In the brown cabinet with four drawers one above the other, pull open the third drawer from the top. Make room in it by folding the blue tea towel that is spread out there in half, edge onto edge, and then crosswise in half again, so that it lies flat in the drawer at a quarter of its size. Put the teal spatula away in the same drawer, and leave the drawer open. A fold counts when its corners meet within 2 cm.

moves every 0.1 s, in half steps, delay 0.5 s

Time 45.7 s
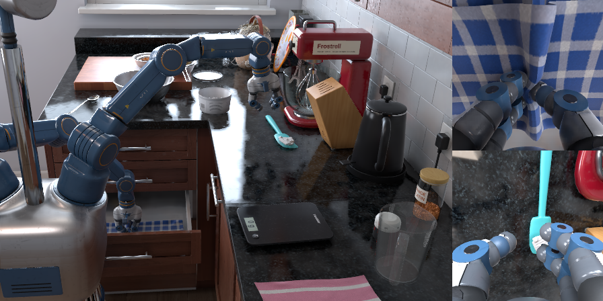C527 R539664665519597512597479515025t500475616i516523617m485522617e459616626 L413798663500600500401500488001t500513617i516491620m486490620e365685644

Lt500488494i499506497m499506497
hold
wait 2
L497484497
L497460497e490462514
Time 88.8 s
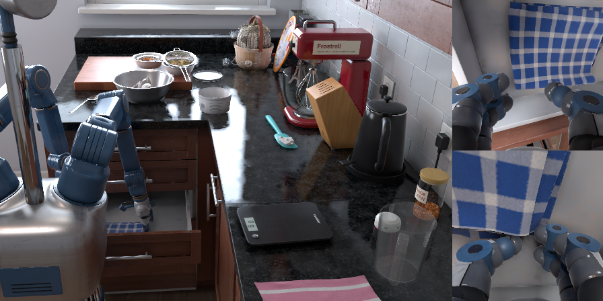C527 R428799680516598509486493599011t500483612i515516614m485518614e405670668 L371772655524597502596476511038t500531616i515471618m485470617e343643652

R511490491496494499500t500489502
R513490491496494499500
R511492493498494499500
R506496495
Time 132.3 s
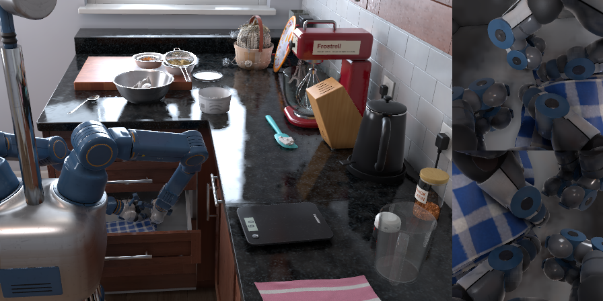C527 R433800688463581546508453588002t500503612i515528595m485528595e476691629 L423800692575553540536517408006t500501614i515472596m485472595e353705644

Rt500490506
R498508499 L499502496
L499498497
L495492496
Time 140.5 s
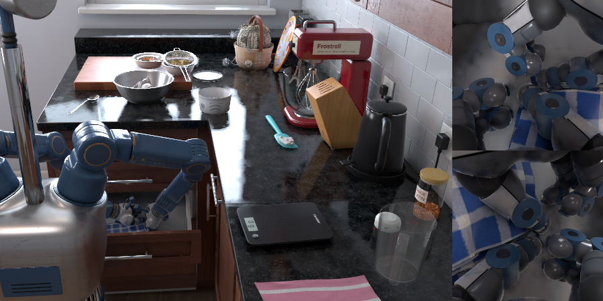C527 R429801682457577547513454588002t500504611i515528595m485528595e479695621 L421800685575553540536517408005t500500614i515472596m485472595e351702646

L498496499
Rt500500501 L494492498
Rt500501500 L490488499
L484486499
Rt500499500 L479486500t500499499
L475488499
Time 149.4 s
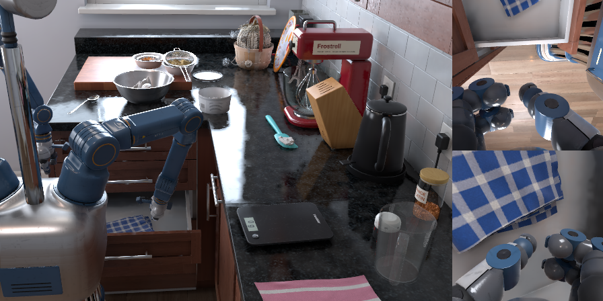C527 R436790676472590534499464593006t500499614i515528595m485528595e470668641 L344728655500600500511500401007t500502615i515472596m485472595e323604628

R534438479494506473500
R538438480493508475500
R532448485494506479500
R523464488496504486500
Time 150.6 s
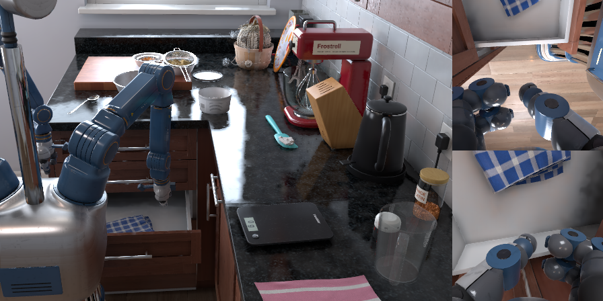C527 R447768668503596526495474596006t500499614i515528595m485528595e446639653 L345728655500600500511500401007t500502615i515472596m485472595e323604628

Rt500440498i500538516m500538516
Rt500455494m500529506
hold
Rt500485494i500508499m500508498
Ri500505499
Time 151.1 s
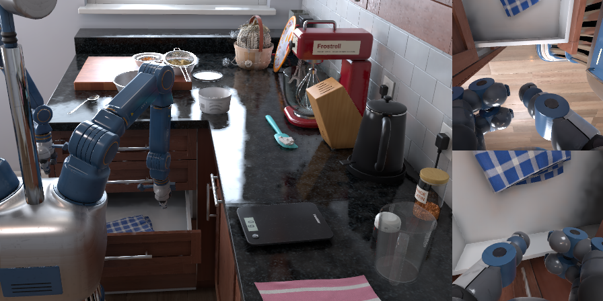C527 R447768668503596526495474596027t500484621i515533607m485534607e446639653 L345728655500600500511500401007t500502615i515472596m485472595e323604628

R503494499501500498500t500497498i500498499m500499499
R509466499500506494500t500507499i500491500m500492500
R516436496501512490500t500511500i500488500m500488500
R520414496502518486500t500511500i500489500m500489500 L498498499
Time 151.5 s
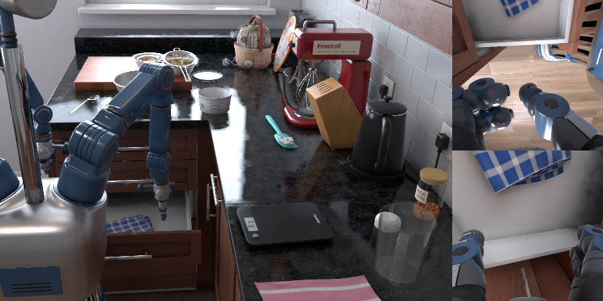C527 R447768668503596526495474596110t500434618i515567618m485567618e446639653 L345728655500600500511500401007t500502615i515472596m485472595e323604628

R524406497500520485500t500510499i500489499m500490499
R524402497500522485500t500510499i500489499m500490499
R524400497502522488500t500511500i500489499m500489499
R524400497500522492500t500511498i500488496m500488497
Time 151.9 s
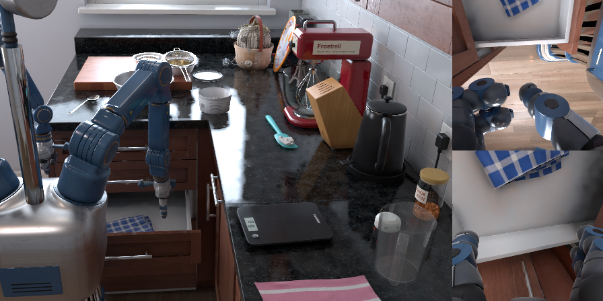C527 R449763668507596526497474597108t500433617i515564618m485564618e444636653 L345728655500600500511500401007t500502615i515472596m485472595e323604628

R523400499500522494500t500512495i500487494m500487494
R523400501499524496500t500512493i500487493m500487493
R521400500499524497500t500512493i500488495m500488494
R521398500500524500500t500512495i500488497m500488497
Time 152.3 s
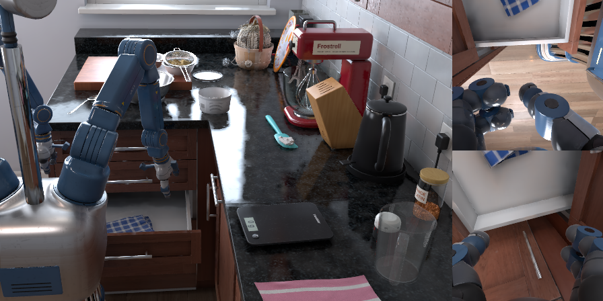C527 R454743667521595525509473596084t500445616i515551617m485552617e433617646 L344728655500600500511500401007t500502615i515472596m485472595e323604628

R523398501499524502500t500512498i500490499m500489499
R523398501499524502500t500502499i500499499m500499499
R524398503499524502500t500507497i500495498m500494498 L500500500
R529400503499526502500t500504500i500497500m500497500
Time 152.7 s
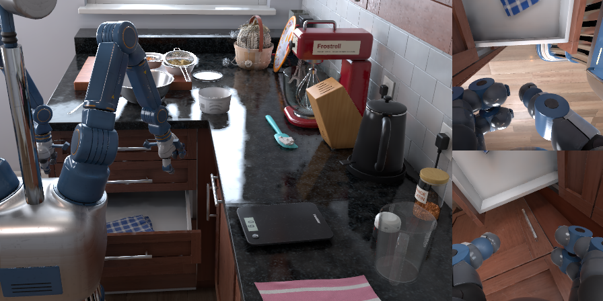C527 R459721666528594521524472593056t500459611i515537611m485538612e420602633 L344728655500600500511500401007t500502615i515472596m485472595e323604628

R535402500499528502500t500505498i500496499m500495499
R549410503501530503500t500501501i500499501m500499501
R565422505503530505500t500502500i500498500m500498500
R584444507505530506500t500505498i500496498m500496498
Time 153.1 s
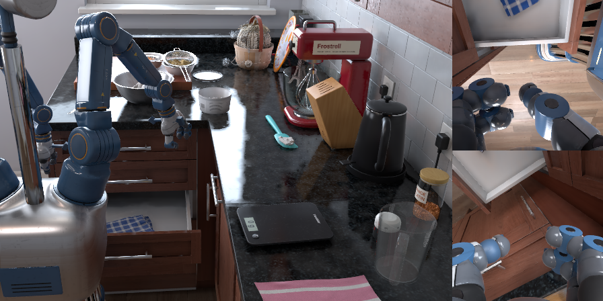C527 R463698666529594516541472587038t500469608i515529609m485529610e409593621 L344728655500600500511500401007t500502615i515472596m485472595e323604628

R596464507506530506500t500500501i501500500m501500500
R603484507506530506500t500499501i500501501m500501501
R603500507508528507500i500502501m500502501
R602510508508524507500e576536540
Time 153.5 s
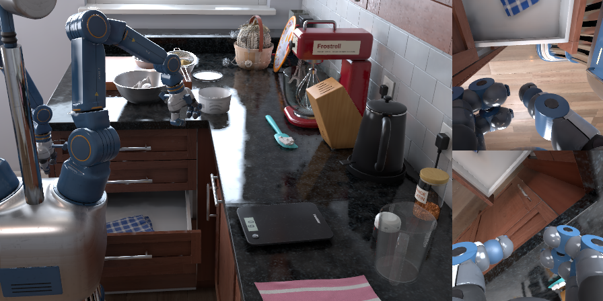C527 R472678667529595511559473576030t500473607i515526609m485526609e403591616 L344728655500600500511500401007t500502615i515472596m485472595e323604628

R602512508508524507500e572544543
R602512508509524505500e574550544
R602514508509522505500e576556540
R602514508509522505500e581564535
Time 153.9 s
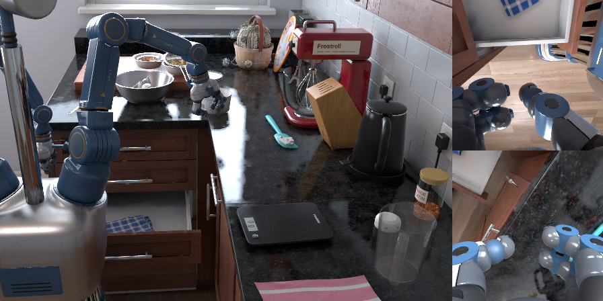C527 R493672668526596509576474559028t500474608i515525609m485525609e416594621 L344728655500600500511500401007t500502615i515472596m485472595e323604628

R602514508508524507500e585574528
R600514510508524507500e590582519
R595514510509522505500e592588505
R577512507510516503500e581580494
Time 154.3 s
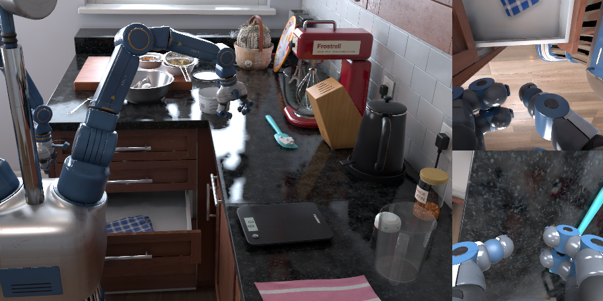C527 R516675669523597510587475542030t500473608i515526609m485526609e433603630 L344728655500600500511500401007t500502615i515472596m485472595e323604628

R553510504506512502500
R527504502504506501500
R508502502502502501500
hold
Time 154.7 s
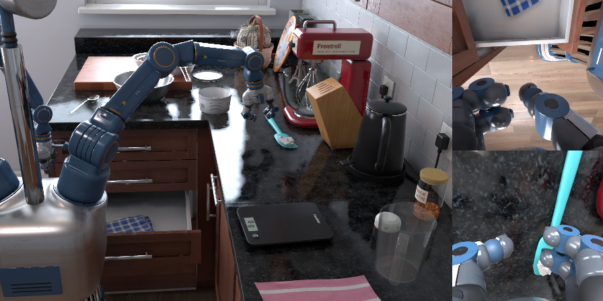C527 R538677671520597512594478524030t500473608i515526609m485526609e452620636 L344728655500600500511500401007t500502615i515472596m485472595e323604628

hold
R510520507
R519538514500498500500
R519544514
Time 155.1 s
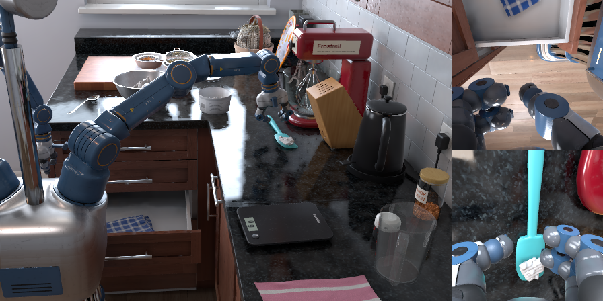C527 R548679671519597514596479516030t500473608i515526609m485526609e466633634 L344728655500600500511500401007t500502615i515472596m485472595e323604628

R512534510
R507524504
R504522501
R504524501
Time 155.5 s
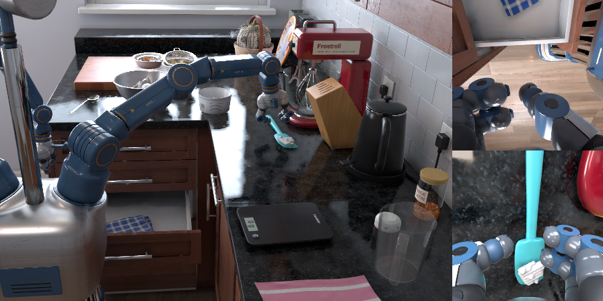C527 R549682672519597514596479516030t500473608i515526609m485526609e467636634 L344728655500600500511500401007t500502615i515472596m485472595e323604628

R501520503
R501516503
hold
hold
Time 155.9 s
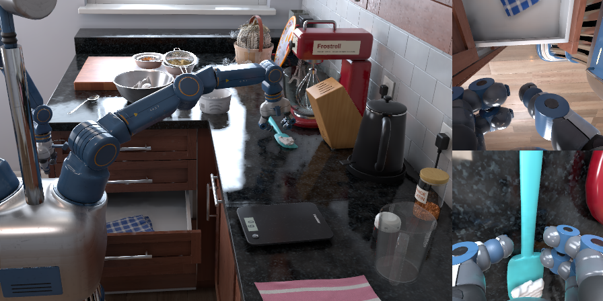C527 R551689674519597514596479517030t500473608i515526609m485526609e472644633 L344728655500600500511500401007t500502615i515472596m485472595e323604628

Rt500497503
Rt500500502i500497500m500497500
Rt500502502i500495500m500495500
Rt500503502
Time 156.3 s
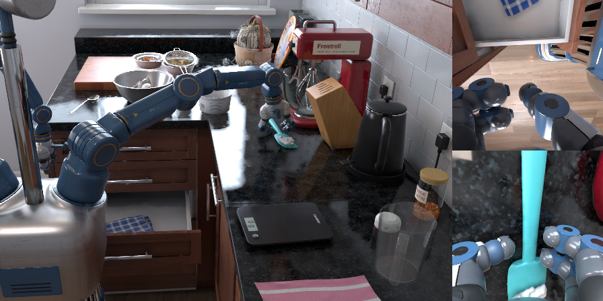C527 R551691674519597514596479517028t500475606i515526609m485526609e472644633 L344728655500600500511500401007t500502615i515472596m485472595e323604628

R506512502i500495500m500495500
Rt500502502i500495500m500495500
Rt500502502i500495500m500495500
Rt500502502i500495500m500495500
Rt500502502i500499500m500500499
Rt500503502m500501500
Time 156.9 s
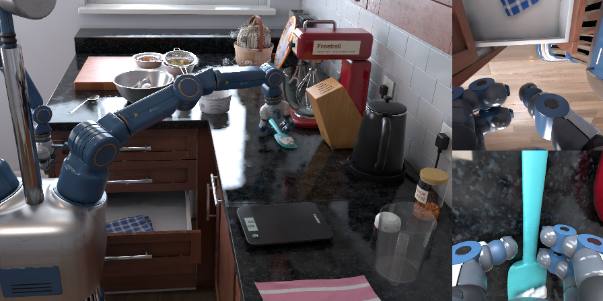C527 R551691674519597514596479517021t500478606i515522609m485522610e472644633 L344728655500600500511500401007t500502615i515472596m485472595e323604628

Rt500503502
Rt500498501i500499499m500499500
Rt500499500i500496498m500496499
Rm500496498
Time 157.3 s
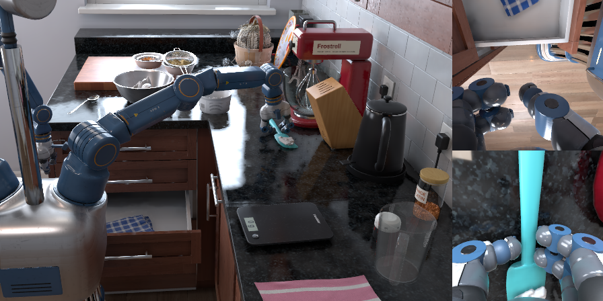C527 R552692675519597514596479517013t500482606i515518610m485518610e472645633 L344728655500600500511500401007t500502615i515472596m485472595e323604628

hold
Rt500501500
hold
Ri500496498
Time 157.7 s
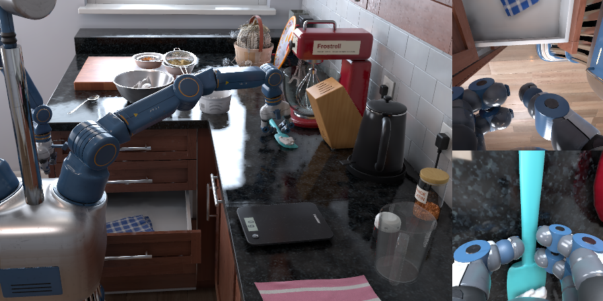C527 R551692675519597514596478517011t500485606i515518610m485519609e472645633 L344728655500600500511500401007t500502615i515472596m485472595e323604628

hold
R501500498t500502499m500496498
R499492497
R499484497
R496478499t500503498i500495497m500496498
R495474496t500504498
R492468493i500495497
R488464492m500495497
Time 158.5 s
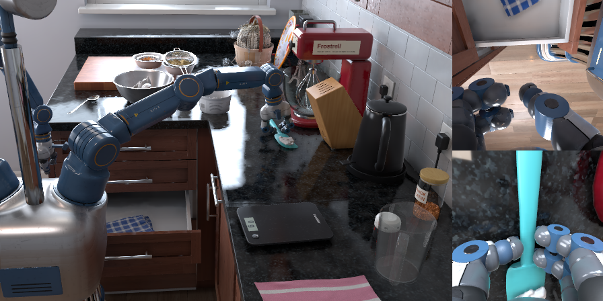C527 R552692674519597514596479517010t500484606i515517609m485517609e472644633 L344728655500600500511500401007t500502615i515472596m485472595e323604628

R488464492i500494497
R493478496t500504498
hold
hold
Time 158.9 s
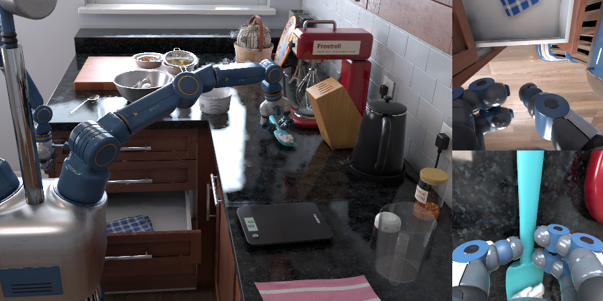C527 R551687674519597514596479517010t500484606i515516610m485517609e471642633 L344728655500600500511500401007t500502615i515472596m485472595e323604628

R470496495500494500500
R439492487500488500500
R415488484500484500500
R407488482500482500500e412408494
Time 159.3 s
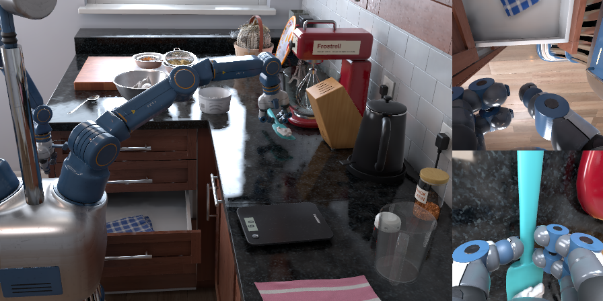C527 R549681673519597514596479517009t500485606i515516610m485517609e469637633 L344728655500600500511500401007t500502615i515472596m485472595e323604628

R403490481500482500500
R401490482498482499500i500493496m500494497
R399490481497480501500
R401490482499480502500
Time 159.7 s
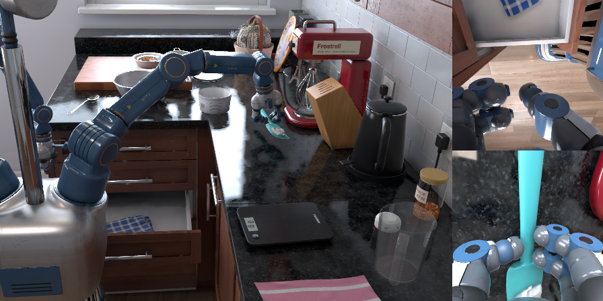C527 R540680672518597515595478523009t500485606i515516610m485517609e461628635 L344728655500600500511500401007t500502615i515472596m485472595e323604628

R403490483499482502500
R401490482497482501500e452452437
R401492482497480501500e441462453
R403490483499480502500e434470463
